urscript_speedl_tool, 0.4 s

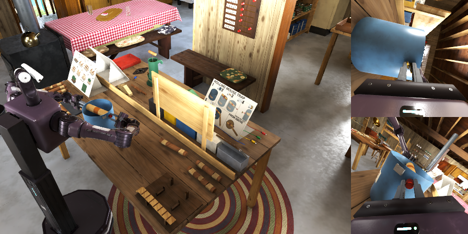R -472 1187 1486, -86 0 52, 40 -64 66, 21. L -681 1188 1615, 86 0 -52, 6 -99 11, 12. Base. Camera 1339, -1 63 78, 100 1 0

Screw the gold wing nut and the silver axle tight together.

speedl(in_tool([0.000, 0.000, 0.000, 0.00, 0.00, 0.00]), a=5) # right
rq_move(255) # right
speedl(in_tool([0.001, 0.003, -0.002, 0.02, -0.01, 0.47]), a=5) # left
rq_move(255) # left
set_base([0.000, 0.000, 0.000])
